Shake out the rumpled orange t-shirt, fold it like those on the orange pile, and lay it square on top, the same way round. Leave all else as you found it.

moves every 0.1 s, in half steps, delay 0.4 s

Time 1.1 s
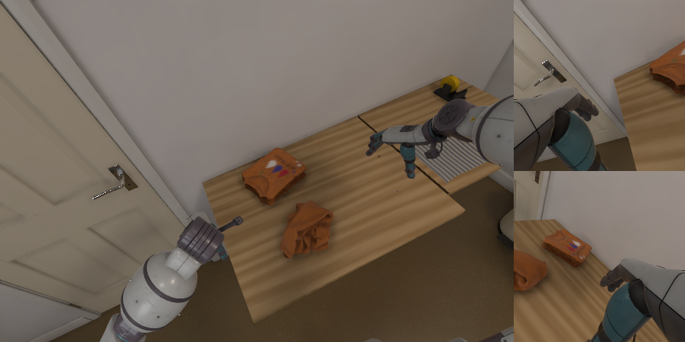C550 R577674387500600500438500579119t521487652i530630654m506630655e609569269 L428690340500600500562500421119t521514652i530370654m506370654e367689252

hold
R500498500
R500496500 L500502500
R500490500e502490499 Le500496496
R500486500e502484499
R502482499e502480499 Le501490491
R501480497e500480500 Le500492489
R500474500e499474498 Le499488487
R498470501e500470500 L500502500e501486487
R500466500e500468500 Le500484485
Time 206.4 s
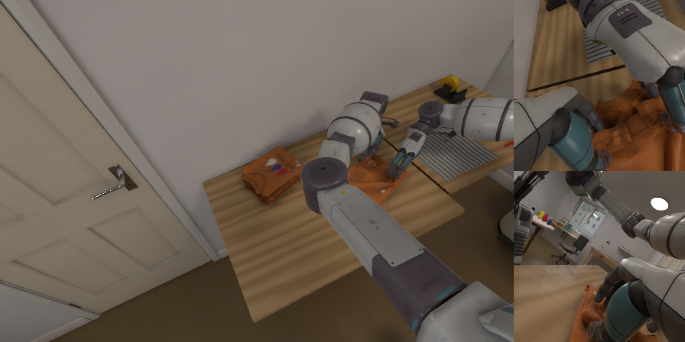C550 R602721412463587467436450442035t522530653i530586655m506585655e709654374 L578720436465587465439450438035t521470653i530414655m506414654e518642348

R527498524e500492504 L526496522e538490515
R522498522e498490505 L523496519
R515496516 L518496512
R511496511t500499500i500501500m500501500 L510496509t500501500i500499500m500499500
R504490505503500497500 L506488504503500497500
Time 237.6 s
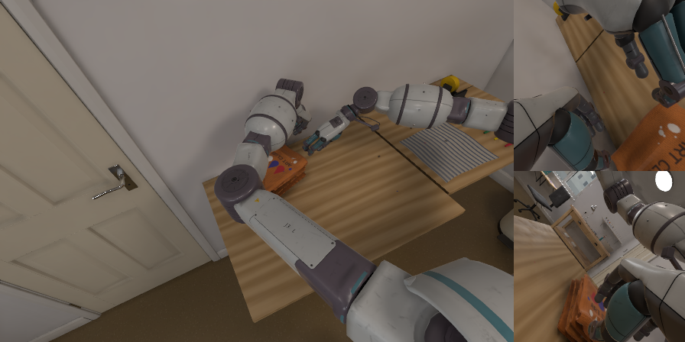C550 R523696431452587508424463447035t521531653i530586655m506586654e667653394 L502696461452587510421463451035t521470653i529414654m506414654e466633341

R519466473t500489500i500510500m500510500 L484454465t500511500i500489500m500489500
R523464471501500497500t500489500i500511500m500511500 L481448463t500512500i500489500m500489500
R525466471t500488500i500511500m500511500 L475452460t500512500i500489500m500489500
R523466471501500497500t500490500i500509500m500509500e534470499 L472454457t500508500
R523470471501500497500t500501500i500498500m500498500e532470500 L473460455t500499500i500501500m500502500
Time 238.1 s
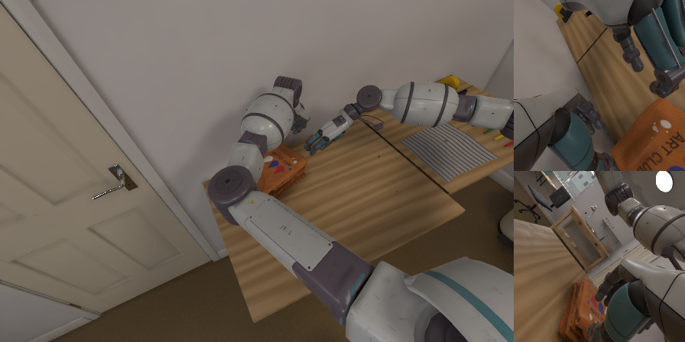C550 R526692428452587508424463446046t521525653i530591655m506592654e670651394 L500690457452587510422462451049t521476653i529407654m506407654e462631339

R522474470501500497500t500501500i500499500m500499500e530474499 L472466453t500499500i500501500m500501500
R519480467500500496500t500499500i500502500m500502500 L469472450t500503500i500497500m500497500
R516480470502502495500t500493500i500508500m500508500 L463474446t500508500i500492500m500491500
R515480468501504493500t500490500i500510500m500510500 L458474444499498498500t500511500i500489500m500489500e458484444
R514482466501506491500t500488500i500511500m500511500 L455476441t500511500i500489500m500489500
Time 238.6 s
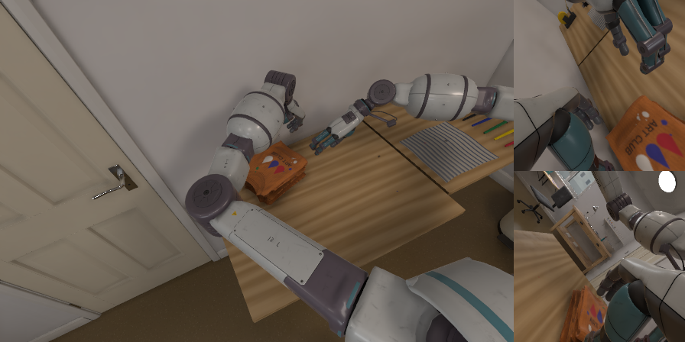C550 R533683420454588510423466446068t521514653i530601655m506602654e680644393 L493678446452587511421463451070t521487653i529397654m506397655e453625329

R513478467503506492500t500488500i500511500m500511500 L452474440499498498500t500511500i500489500m500489500
R511480470503506492500t500488500i500511500m500511500 L452478440501496497500t500511500i500489500m500489500
R510484470501506491500t500489500i500509500m500511500e513460501 L452480444t500511499i500491500m500489500
R507484474501506493500t501489499i500507500m500511500 L454480450499498498500t500510499i500494500m500490500
R504486477501506493500i500508498m500509500 L458482459499498498500i500495499
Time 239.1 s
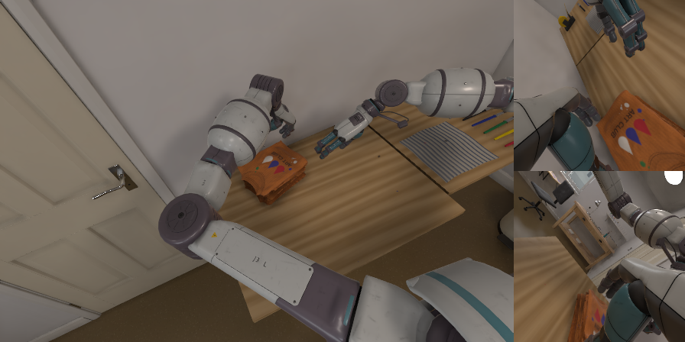C550 R537678412460591513419472449090t521503653i530613655m506613654e686637393 L483671431453587511422464450093t521499653i529385655m506385655e442622315

R503492481m500505500 L468490470
R501492487501504497500t500499500 L481492480499498498500
R501496493499502498500i500501500 L492496490
hold
hold
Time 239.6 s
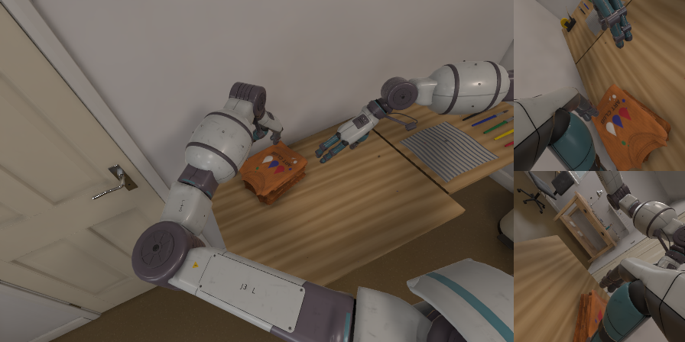C550 R539674405467593517415478453119t522487652i530627654m506629655e689628393 L471666417454588511422465448119t521513652i530372654m506370655e434620299

hold
hold
hold
hold
hold
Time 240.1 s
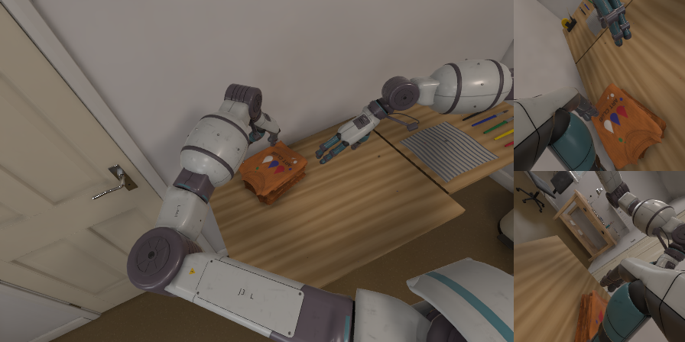C550 R540673403468593518414479454119t522487652i530630654m506630655e690626393 L470666415454588510422466447119t521514651i530373654m506370655e432620296

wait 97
L500498489500498500500
L497498477501494497500
L495500461502492495500
L494502448501490493500e482494449
L493502438501486493500
L490500433501484491500
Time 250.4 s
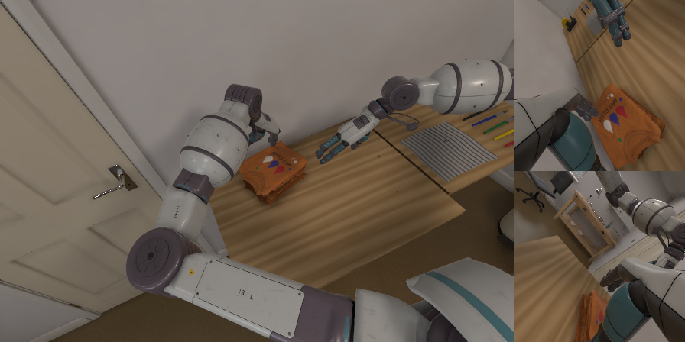C550 R540674404468593517414479454119t522486652i530630654m506630655e690626393 L470666414454589509423466446119t521514651i530373654m506370655e432620295

L490498431501484491500
L490500431501484491500
L490502433501486491500
L489500435501486491500
L489498440499486492500
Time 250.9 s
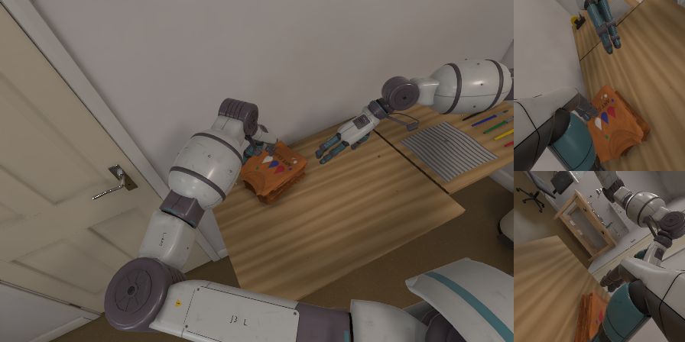C550 R540673403468593517414479454119t522486652i530630654m506630655e690626394 L468666399459591506428472437119t521514651i530373654m506370655e428620281

L491500445500488494500
L494500457500490494500
L495500472
L499500486499498498500
hold
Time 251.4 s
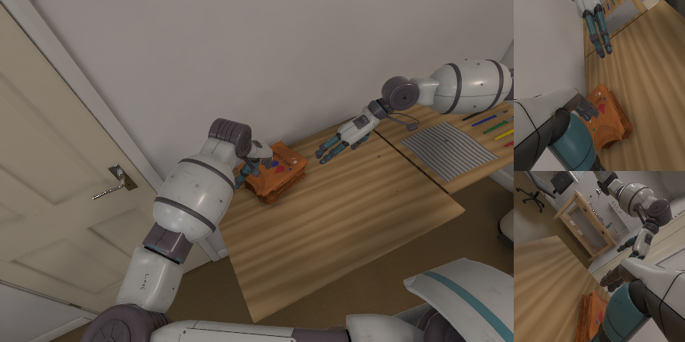C550 R540673403468593517414479454119t522486652i530630654m506630655e690626394 L466666382465594502435477428119t521514651i530373654m506370655e425619262

hold
hold
hold
hold
hold
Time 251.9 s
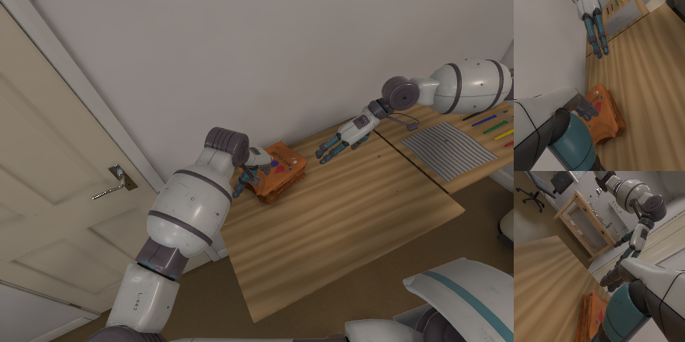C550 R540673403468593517414479454119t522486652i530630654m506630655e690626394 L465666376467594501437479425119t521514651i530373654m506370655e424618254

hold
hold
hold
hold
hold
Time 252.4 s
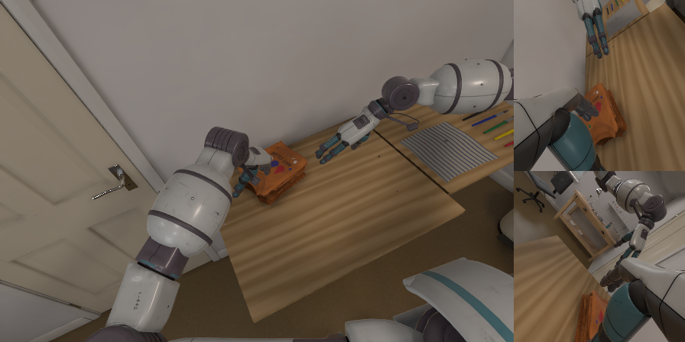C550 R540673403468593518414479454119t522486652i530630654m506630655e690626394 L465666376467594501437479425119t521514651i530373654m506370655e424618254

hold
hold
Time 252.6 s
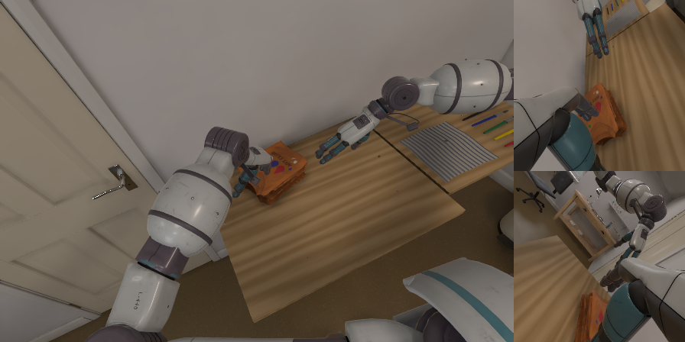C550 R540673403468593518414479454119t522486652i530630654m506630655e690626394 L465666376467594501437479425119t521514651i530373654m506370655e424618254

hold
hold
hold
hold
hold
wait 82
done
